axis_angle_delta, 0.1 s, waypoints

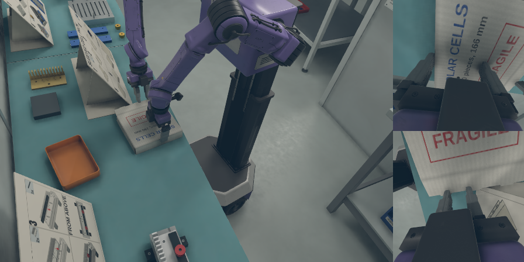R 429 -92 897, 1 21 -98, 100 -4 0, 31. L 456 89 897, -1 -10 -100, -4 -99 10, 94. Base. Camera 848 800 1820, -42 -51 -75, -83 54 10

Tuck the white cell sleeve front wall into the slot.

right position: 0.0 0.0 -0.6; rotation: 0.98 0.15 0.16 0.3
left position: 0.1 -0.1 -0.1; rotation: -0.97 -0.19 -0.16 0.6; gripper: 9.4
base: 0.0 0.0 0.0
